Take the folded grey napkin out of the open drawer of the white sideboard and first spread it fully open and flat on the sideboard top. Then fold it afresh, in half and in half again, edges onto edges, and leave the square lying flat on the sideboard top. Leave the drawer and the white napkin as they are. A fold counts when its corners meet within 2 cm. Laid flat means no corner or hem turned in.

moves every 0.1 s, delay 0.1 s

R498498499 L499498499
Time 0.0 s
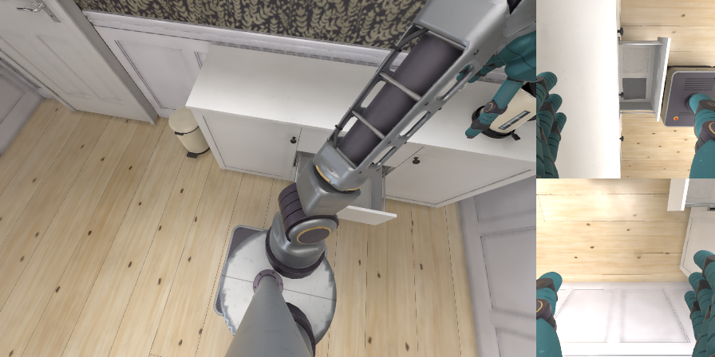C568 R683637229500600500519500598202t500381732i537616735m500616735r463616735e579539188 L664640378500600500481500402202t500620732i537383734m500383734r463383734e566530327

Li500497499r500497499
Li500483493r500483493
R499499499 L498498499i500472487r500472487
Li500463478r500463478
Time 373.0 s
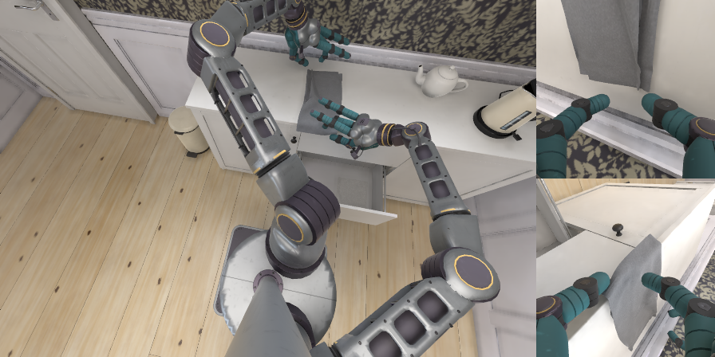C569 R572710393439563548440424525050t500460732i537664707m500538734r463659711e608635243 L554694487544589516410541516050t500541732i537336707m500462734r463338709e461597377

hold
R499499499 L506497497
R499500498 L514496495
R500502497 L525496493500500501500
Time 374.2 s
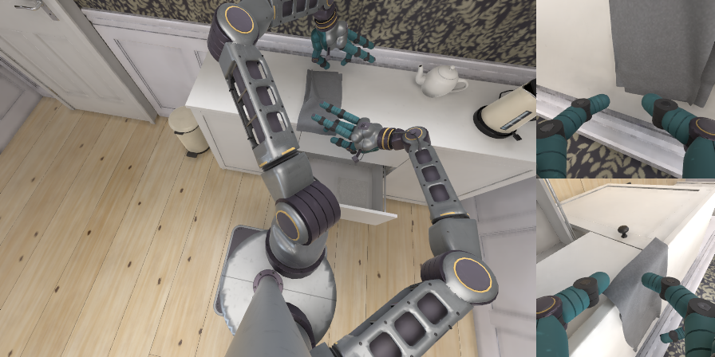C569 R574715391439563548440424524050t500460732i537664707m500538734r463659711e609637241 L582693480541590514409539517050t500541732i537336707m500462734r463338709e477591383

R510504495 L532505492500500501500
R515503494 L530508492500501501500
R519502493 L526511492
R522501494 L518512495501500500500
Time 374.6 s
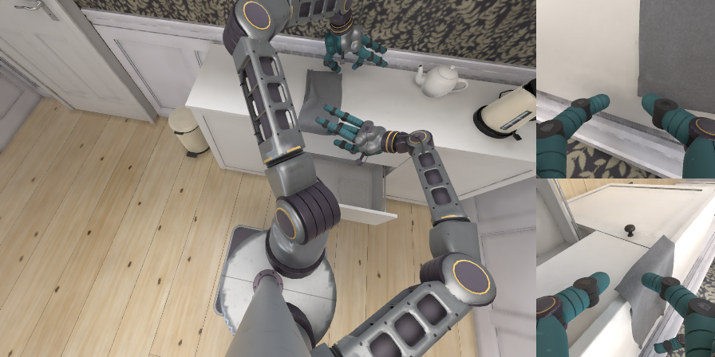C569 R579717389439563548440423524050t500460732i537664707m500538734r463659711e609639240 L596697477539591513408537516050t500541732i537336707m500462734r463338709e487591387

R519500495 L510510496
R514499497 L505507498
R508498498 L502504498
R503498499
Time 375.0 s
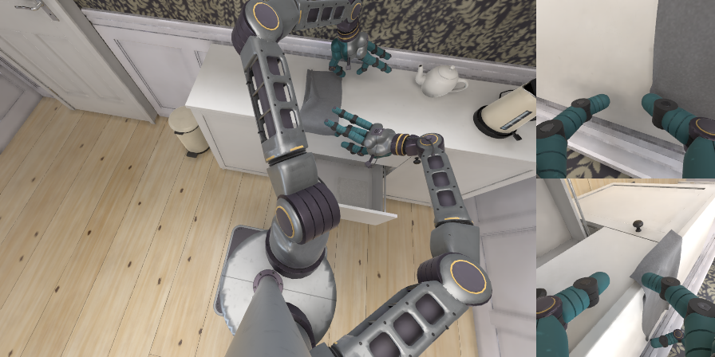C569 R588718387438563548441423524050t500460732i537664707m500538734r463659711e609641240 L602702476538591513408536517050t500541732i537336707m500462734r463338709e490593389

hold
hold
L499498499
hold
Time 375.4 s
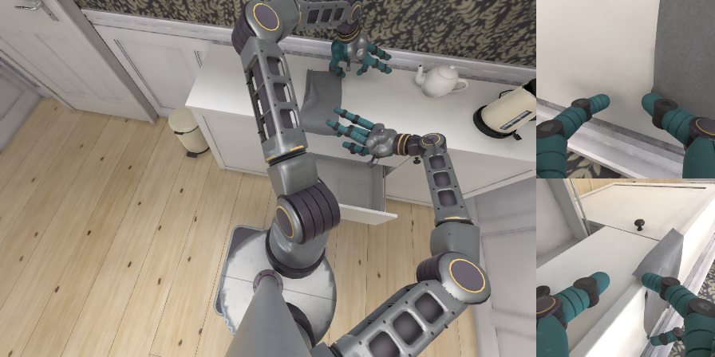C569 R589718387439563548441423524050t500460732i537664707m500538734r463659711e608641241 L602703476539591514408536517050t500541732i537336707m500462734r463338709e490593389

L497500500
L496501500
L495502500
L496503499
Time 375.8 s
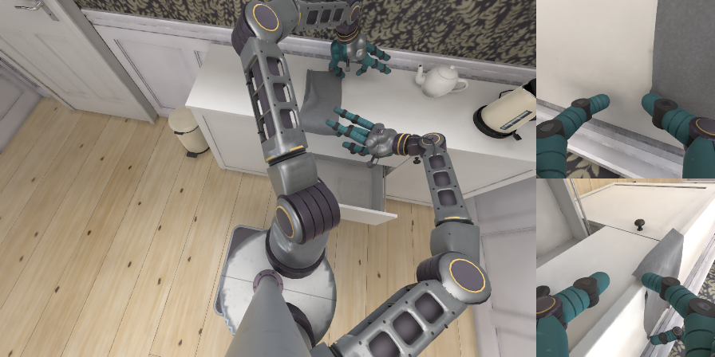C569 R589718387439563548440424525050t500460732i537664707m500538734r463659711e608641241 L602704476539591514408536517050t500541732i537336707m500462734r463338709e490594389

L497503499
L499502499
L499501499
L499501499
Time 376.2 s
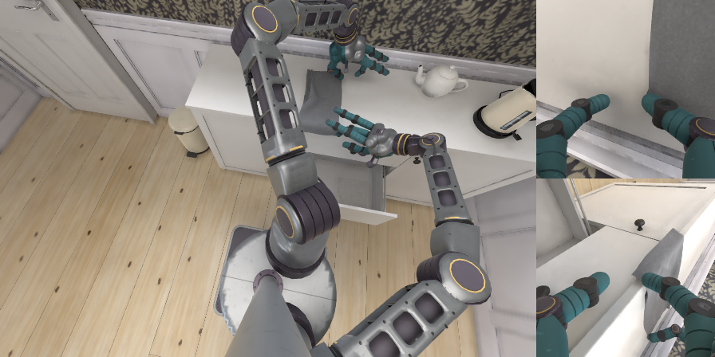C569 R589718387439563548440424525050t500460732i537664707m500538734r463659711e608641241 L601706476539591514408537517050t500541732i537336707m500462734r463338709e490595389

L499501499
L499501499
L499498499
hold
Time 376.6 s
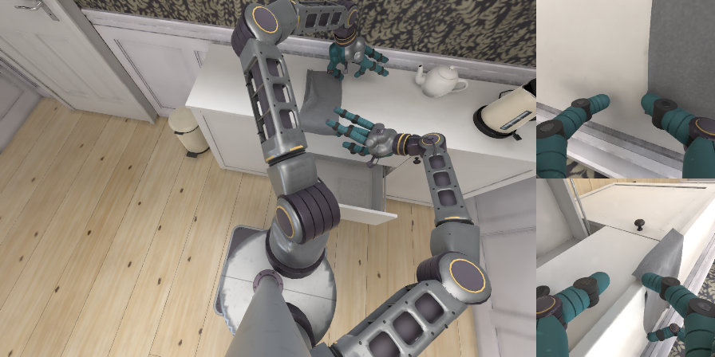C569 R589718387439563548440424525050t500460732i537664707m500538734r463659711e609641241 L601707476539591514408536517049t500540732i537336707m500462734r463338709e490595389

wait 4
Lt500501500
L500498499
L501499499
L503499498
L506499498t500501501
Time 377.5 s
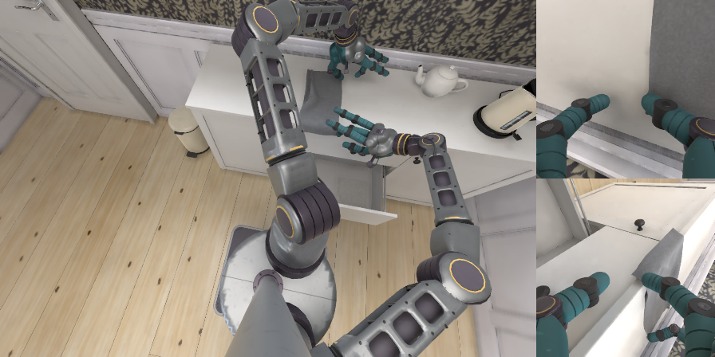C569 R589718387439563548440424525050t500460732i537664707m500538734r463659711e609641241 L601707476539591514408536517050t500540731i537336707m500462734r463338709e490595389

L510498497
L512498496
L512497496
L512496496
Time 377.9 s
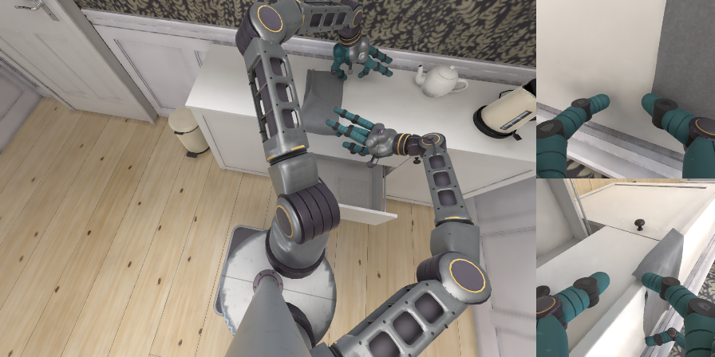C569 R589718387439563548440424525050t500460732i537664707m500538734r463659711e608641241 L606707475538591513408536517050t500541732i537336707m500462734r463338709e493595390

L513496496
L513496496
L511497497
L510498498t500499499
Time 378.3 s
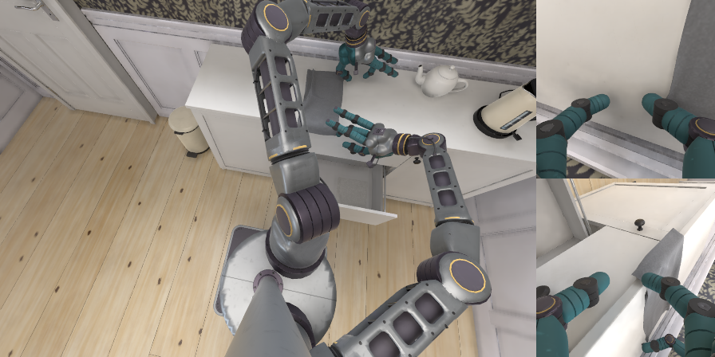C569 R589718387439563548440424525050t500460732i537664707m500538734r463659711e608641241 L612706474539591513408536517051t500541732i537336707m500462734r463338709e496595391

L509498498
L506498498
L502498498
hold
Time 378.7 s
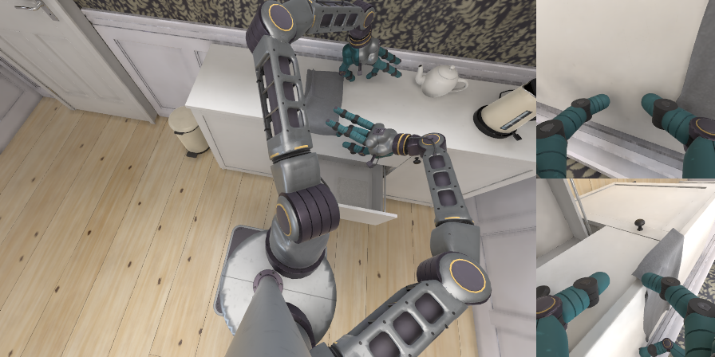C569 R589718387439563548440424525050t500460732i537664707m500538734r463659711e608641241 L615706473538591513408536517050t500540732i537336707m500462734r463338709e499595392

hold
hold
L496492501
L492486502
L483485503
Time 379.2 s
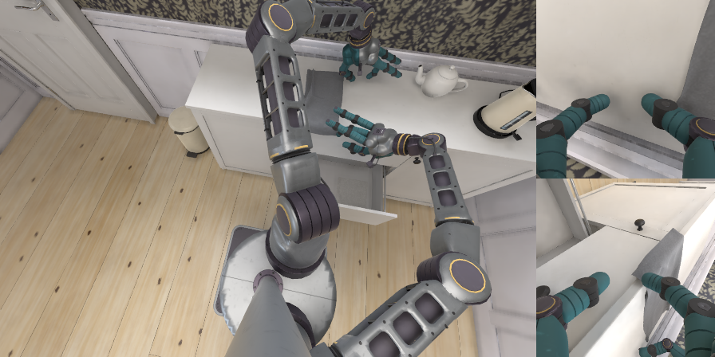C569 R589718387439563548440424525050t500460732i537664707m500538734r463659711e608641241 L615706473539591514408536517050t500540732i537336707m500462734r463338709e499594391

L476489504
L473495505
L475499504
L482503502
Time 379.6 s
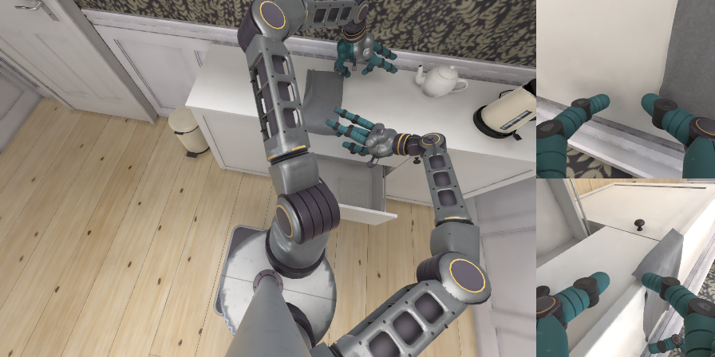C569 R589718387439563548440423524050t500460732i537664707m500538734r463659711e608641241 L607702476539591514408536517050t500540732i537336706m500462734r463338709e493592389

L489506501
L495506500
R499498499 L497505500
L498503500
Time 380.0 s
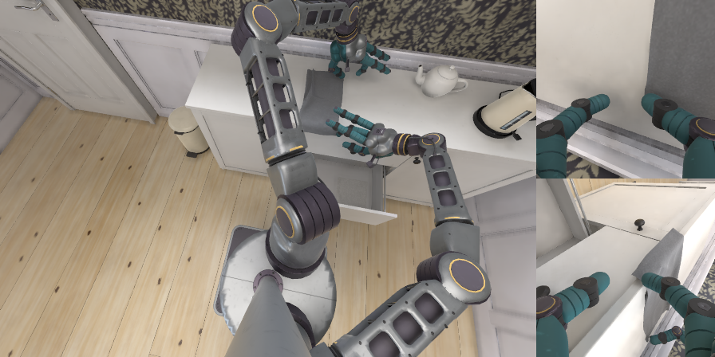C569 R589718387439563548440423525050t500460732i537664707m500538734r463659711e608641241 L601704476539591514409537517050t500540732i537336706m500462734r463338709e490594389

L499502499
hold
L499499499
hold
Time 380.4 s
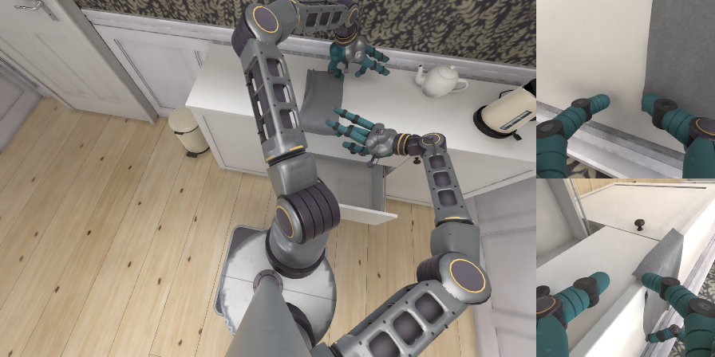C569 R589718387439563548440424525050t500460732i537664707m500538734r463659711e608641241 L601706476539591513408537517050t500540732i537336706m500462734r463338709e490595389

hold
R498498499
L499497499
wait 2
L499500499
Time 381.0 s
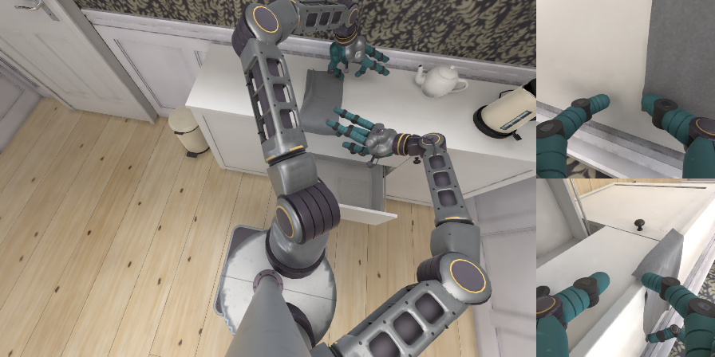C569 R589718387439563548440424525050t500460732i537664707m500538734r463659711e609641241 L601706477539591514408536517050t500540732i537336706m500462734r463338709e490595389

L499501499
L499501499
L499500499
L501500499t500501501
L503500498
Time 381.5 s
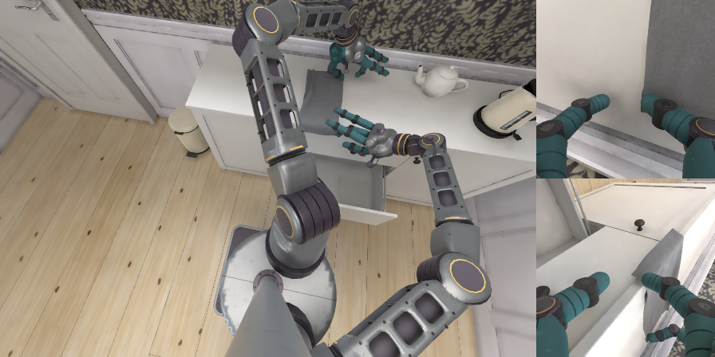C569 R589718387439563548440424525050t500460732i537664707m500538734r463659711e609641241 L601707477539591514408536517049t500539731i537336706m500462734r463338709e490595390

L507500497t500502501
L511500496t500502501
L513501496
L513501497t500502501
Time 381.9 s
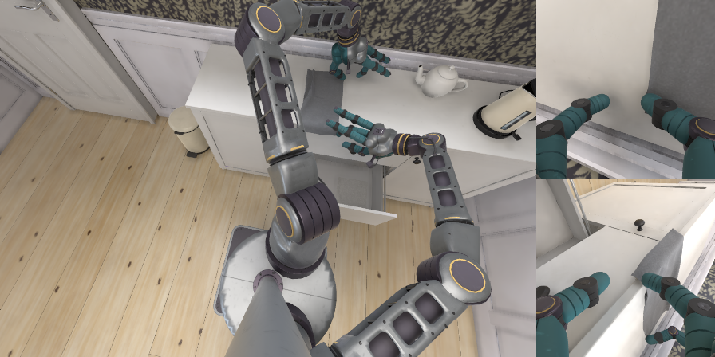C569 R589718387439563548440424525050t500460732i537664707m500538734r463659711e609641241 L604707476538591514408536517049t500540731i537336706m500462734r463338709e493595390

L513501497
L514501496
L513501496t500503501
L512501496
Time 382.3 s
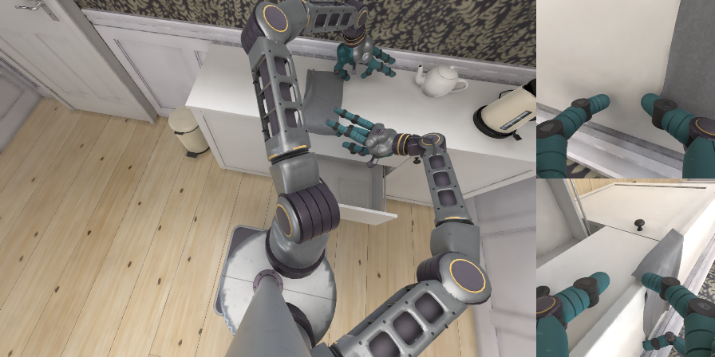C569 R589718387439563548440424525050t500460732i537664707m500538734r463659711e609641241 L610707475538592514408535517049t500540732i537336706m500462734r463338709e497595391

L510501496
L508501497
L505501498
hold
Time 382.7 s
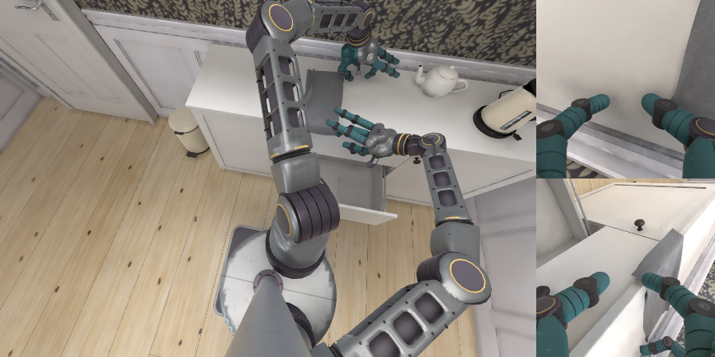C569 R589718387439563548440424525050t500460732i537664707m500538734r463659711e609641241 L614707475538592514408535517050t500540732i537336706m500462734r463338709e500595392

hold
L499497498500500499500t500506501m500497500
L497492499500500501500t500509501m500495500
R499498499 L491487500500500502500t500509501
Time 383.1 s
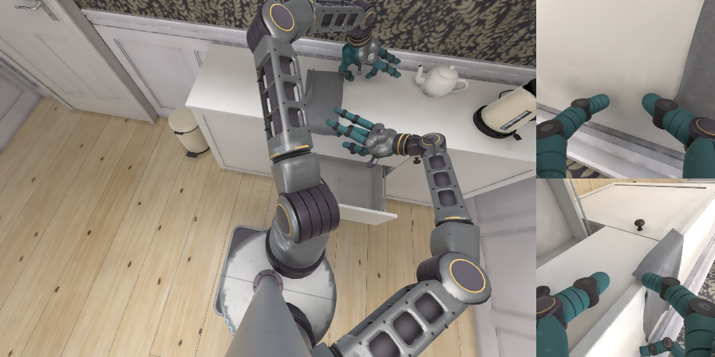C569 R589718387439563548440424525050t500460732i537664707m500538734r463659711e608641241 L614706474537592514408535517054t500543732i537336706m500461734r463338709e500595392

L486484501500500504500t500503500
L480487503500501507500t500499499
L479491504500501509500t500497499
L477495504500500509500
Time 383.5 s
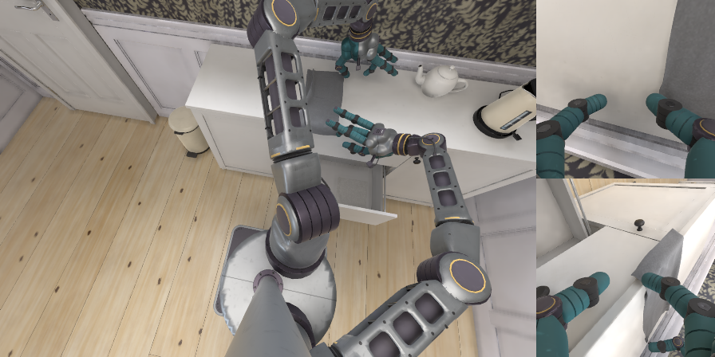C569 R589718387439563548440424525050t500460732i537664707m500538734r463659711e609641241 L608702475530594514405528518062t500547732i537336706m500457734r463338709e501590390

L477496503500500509500
L477496503500500510500
L478497503500500511500
L479501504500500511500
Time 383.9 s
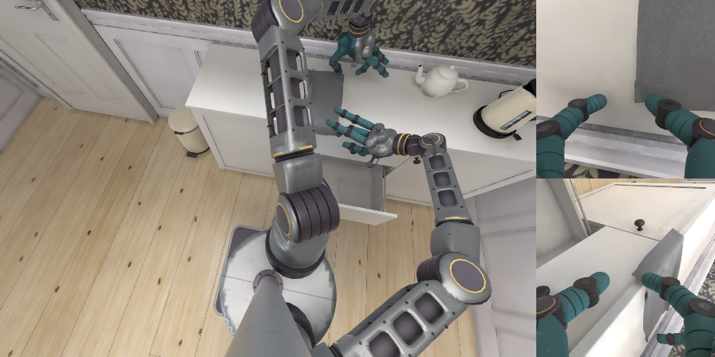C569 R589718387439563548440424525050t500460732i537664707m500538734r463659711e609641241 L598701477517598513403515518060t500546732i537336706m500457734r463338709e504587390

L482505503500500511500
L487509502500500509500
L493510500500500506500
L496508500
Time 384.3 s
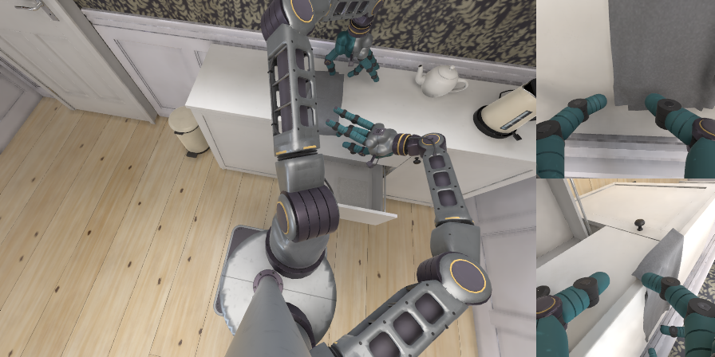C569 R589718387439563548440424525050t500460732i537664707m500538734r463659711e608641241 L591705478504599513402502518060t500546732i537336707m500457734r463338709e510587390

L498505499
hold
hold
hold
